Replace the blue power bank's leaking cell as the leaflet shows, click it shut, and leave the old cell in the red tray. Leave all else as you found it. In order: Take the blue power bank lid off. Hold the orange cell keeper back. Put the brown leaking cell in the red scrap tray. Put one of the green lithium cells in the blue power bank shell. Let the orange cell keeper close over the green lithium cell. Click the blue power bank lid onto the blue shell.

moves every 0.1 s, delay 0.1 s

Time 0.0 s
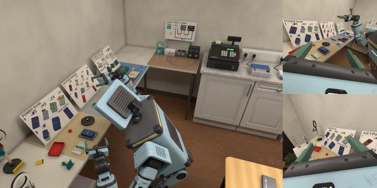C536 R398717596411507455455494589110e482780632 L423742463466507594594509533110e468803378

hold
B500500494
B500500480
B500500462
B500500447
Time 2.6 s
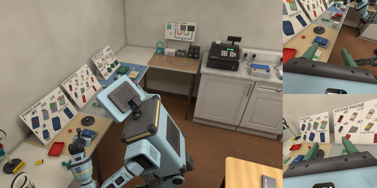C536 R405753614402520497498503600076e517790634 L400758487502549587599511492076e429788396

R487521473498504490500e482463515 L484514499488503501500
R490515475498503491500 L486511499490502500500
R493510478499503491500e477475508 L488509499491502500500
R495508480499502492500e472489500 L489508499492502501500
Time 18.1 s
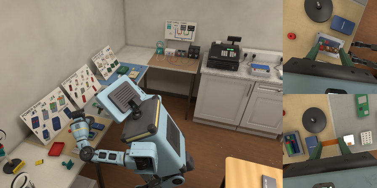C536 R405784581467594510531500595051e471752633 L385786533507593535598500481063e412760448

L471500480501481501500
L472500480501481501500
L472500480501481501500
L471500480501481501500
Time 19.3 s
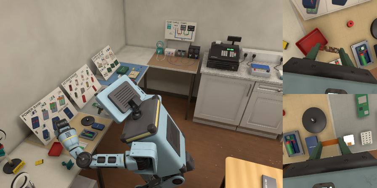C536 R405784581467594510531500595051e471752633 L346785505473592530576500566063e411758435

L474501480500482501500
L479505484500485500500
L484510489500489500500
L491510493500494501500
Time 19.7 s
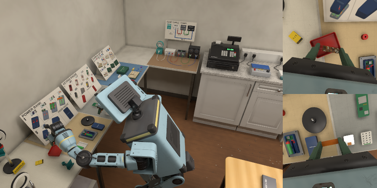C536 R405784581467594511531500595051e470752633 L335786496466591523556500583063e411756437

L497507497
L500503499
hold
hold
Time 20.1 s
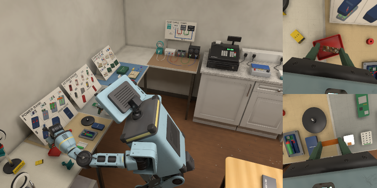C536 R405784581467594510531500595051e470752633 L333789494464591521551500586063e411757437

L500503501
L500507501
L500515501
L499522500
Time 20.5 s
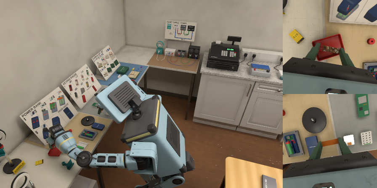C536 R405784581467594510531500595051e471752633 L333791495464591521551500586063e411758437

L499524500
L500520500
L501514500
L500508500500500500514
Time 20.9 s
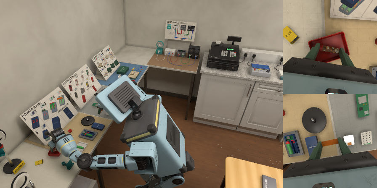C536 R405784581468594510531500595051e471752633 L332801495464591521551500586063e412763436

L500505500500500499509
hold
hold
hold
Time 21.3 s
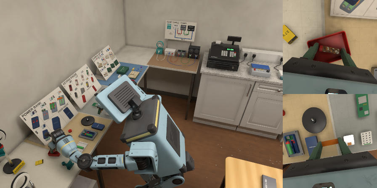C536 R405784581468594510531500595051e471752633 L332803495465591521551500586072e412764436

hold
hold
L500497500
L500493500
L500482500
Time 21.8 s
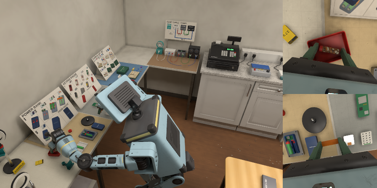C536 R405784581468594510531500595051e471752633 L332802495465591521551500586072e412763436

L502472500500501500504
L508470502500507500500
L514477502499513500500e499495492
L518487503499516500500e500502489
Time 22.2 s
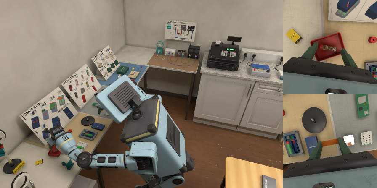C536 R405784581467594510531500595051e471752633 L334792495466591523555500583076e411759436

L520497503499518499500
L521500503499519499500
L521501503499519499500
L521501503499519499500
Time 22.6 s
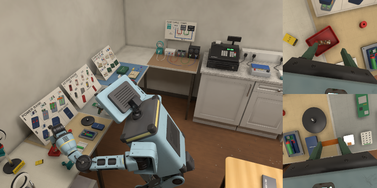C536 R405784581467594510531500595051e471752633 L342789497473592529575501566076e411760430

L521501503499519499500
L522500503499519499500
L522500503499518499500
L521500502499518499500
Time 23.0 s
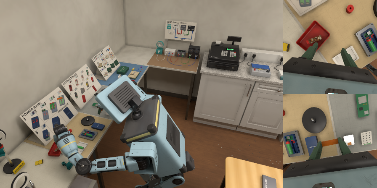C536 R405784581467594510531500595051e471752633 L352789498483592534591501542076e412762427

L521501502499519499500
L522501502499519499500
L522501502499519499500
L521500502499519499500
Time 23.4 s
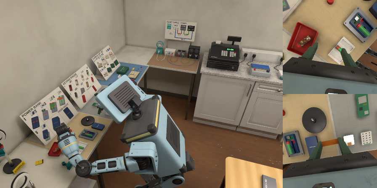C536 R405784581468594510531500595051e471752633 L361789499493593536599501515076e412763424

L521500502499518499500
L522500502499518499500
L520502501499518499500
L517507501499515499500
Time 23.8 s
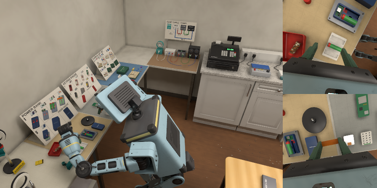C536 R405784581468594510531500595051e471752633 L371789500504594535599501487076e413764424

L513511501500511500500
L507511501500506500500
L502507500
L500503500
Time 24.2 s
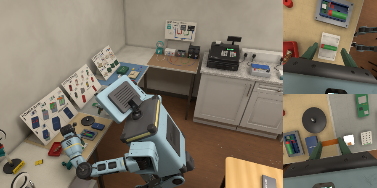C536 R405784581467594510531500595051e470752633 L376792500510594533596500470076e413766423

hold
hold
L500503500
L500508500
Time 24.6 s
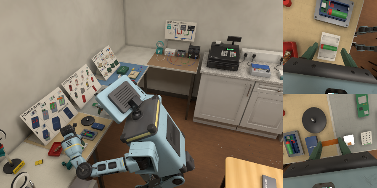C536 R405784581467594510531500595051e470752633 L376794500510594533595500470076e413767423

L500515500
L501520500
L501517500
L500510500
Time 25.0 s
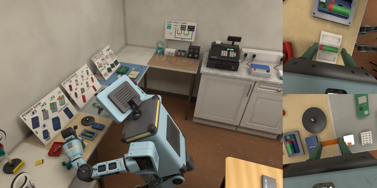C536 R405784581467594510531500595051e470752633 L377801500510594533595500470076e414770423

L500504500
hold
hold
L500500500500500500480
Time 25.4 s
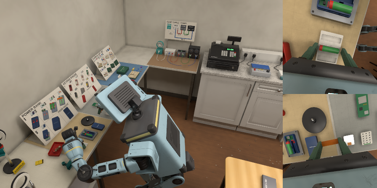C536 R405784581467594510531500595051e470752633 L377802500510594533595500470076e414771422

hold
hold
hold
hold
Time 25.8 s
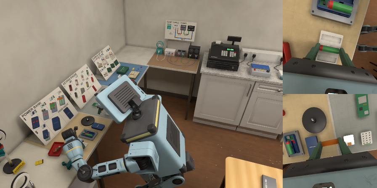C536 R405784581467594510531500595051e470752633 L377802500510594533595500470063e414771422

L500500500500500500492
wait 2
L500497500
L500493500
L500483501
L501475505
L507475519
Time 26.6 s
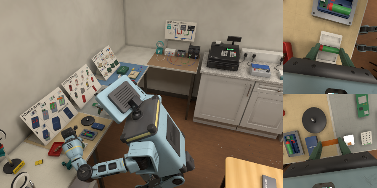C536 R405784581468594510531500595051e470752633 L377799500510594533595500470063e414769423

L513480534
L516489544
L518496549501500500500
L519499549
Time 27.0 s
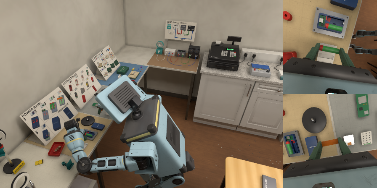C536 R405784581468594511531500595051e470752633 L381790513511594533595500470063e412764433

L517500546501500500500
L513506538
L510512527
L505511513
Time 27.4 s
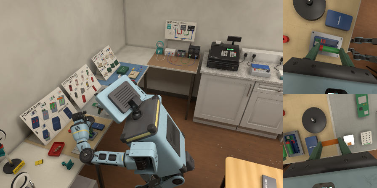C536 R405784581468594511531500595051e470752633 L388791533511594533595500470063e413763448

L502507504
L500503500
hold
hold
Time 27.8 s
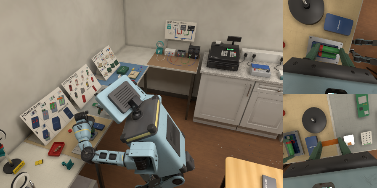C536 R405784581467594510531500595051e470752633 L390795537511593534595500470063e414765451

L500503500
L500507500
L500511500
L501512499
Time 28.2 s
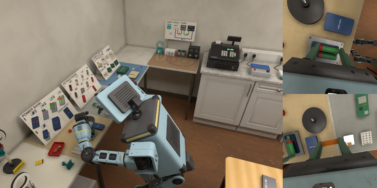C536 R405784581467594510531500595051e471752633 L389797537511593534595500470063e414766451

L501510499
L500507500
hold
hold
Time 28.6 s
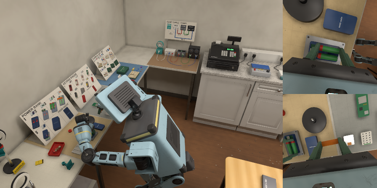C536 R405784581468594510531500595051e471752633 L390801537511593534595500470063e414768450

hold
L500500500501500500514
L500500500501500500507
L500500500500500500500
L500500500
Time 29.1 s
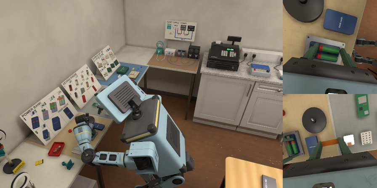C536 R405784581467594510531500595051e471752633 L390801537511593535595500470072e414768450

hold
hold
L500499500
L500496500
L500487500
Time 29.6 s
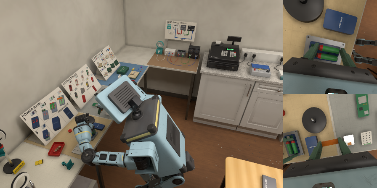C536 R405784581468594510531500595051e470752633 L390800537511593534595500470070e414768450

L500475500
R500500499 L497468492
R499500497 L492467477e496488486
R497501491 L487474462501500499500
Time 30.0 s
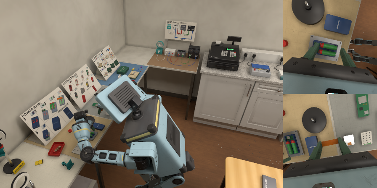C536 R405784581467594510531500595051e470752633 L389789534511593534595500470070e413763450

R494502482 L484486452502500499500
R490503472 L482493448502500499500
R487504463e469498479 L483495447502500499500
R485505456 L483494448502500499500
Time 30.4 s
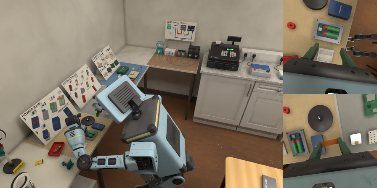C536 R402785572468594510531500595051e464753628 L382783513511592537595500470070e412763434

R484505453 L483494448502500499500
R484505453 L484494453
R485505454500501500500 L487496460501500499500
R485506455 L491497472
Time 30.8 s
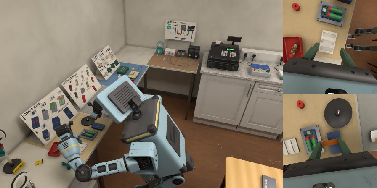C536 R395787551468594511531500595051e448752615 L375780492512591540595500470070e413763418

R485508456 L495499484
R488512464 L498500494
R492517476e490505482
R496516488 L500500500500500500500
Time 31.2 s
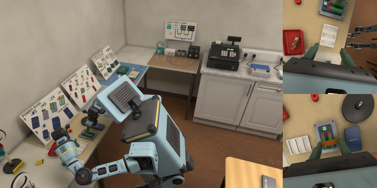C536 R390792534468594511532499595051e437754599 L373780485513591540595500470070e414763413

R499510496
R500505499
hold
hold
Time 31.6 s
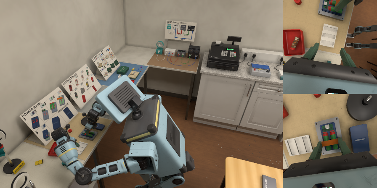C536 R389796532468594511532500595051e436756596 L373780485513591540595500470070e414763413

hold
R500503500
R500507500
R500510500
R500510500
R500509500
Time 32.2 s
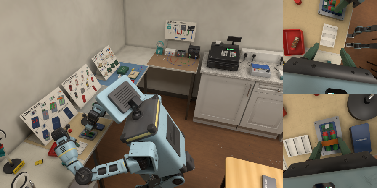C536 R389798532468594511532500595051e436757597 L373780485513591540595500470070e414763413

R500506500
R500504500
R500502500500501500500
R500500500
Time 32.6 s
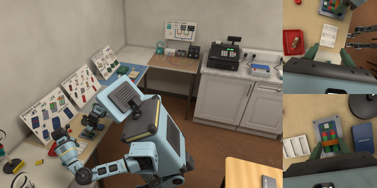C536 R389801532468594511532500595051e436758597 L373780486513591540595500470070e414763413

R500500500500500500500
R500500500500500500523
hold
hold
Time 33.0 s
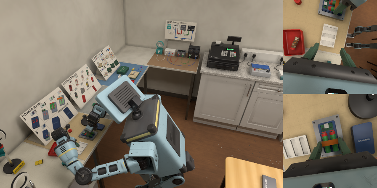C536 R389801532468594511532500595051e436758597 L373780486513591540595500470070e414763413

hold
hold
R500498500
R500494500
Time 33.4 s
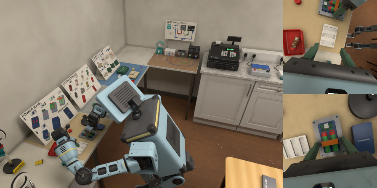C536 R389801532468594511532500595074e436758597 L373780486513591540595500470070e414763413

R500485501
R502477505
R510479519
R518486533
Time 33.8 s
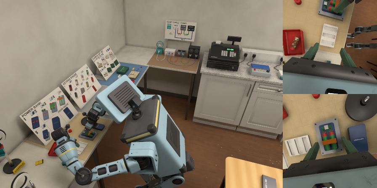C536 R390794534468594511532500595074e436756597 L373780485513591540595500470070e414763413

R522495541
R522500542
R518505535
R513507525e520501522
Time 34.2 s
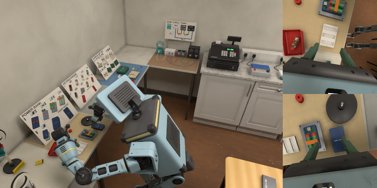C536 R398792549468594511532500595074e446755612 L373780486513591540595500470070e414763413

R507508513
R503506505
hold
hold
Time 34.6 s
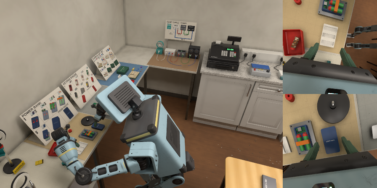C536 R402795556468594511532500595074e452756619 L373780485513591540595500470070e414763413

hold
R499504500
R499510500
R499518501
R500523501
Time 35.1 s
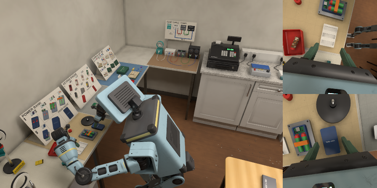C536 R402798556468594511532500595074e452757619 L373780485513591540595500470070e414763413

R500519501
R500512500
R500505500
hold
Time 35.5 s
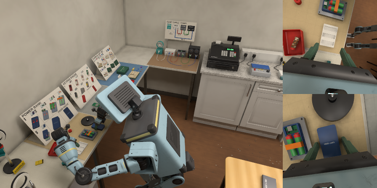C536 R402805557468594511532500595074e453761619 L373780486513591540595500470070e414763413

hold
R500500500500500500474
hold
hold
hold
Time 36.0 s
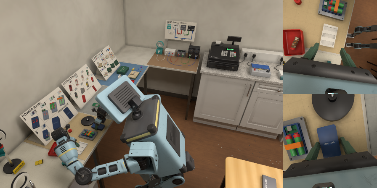C536 R401805557468594511532500595060e453761619 L373780486513591540595500470070e414763413

hold
hold
R500496500
R500491500
R499479499
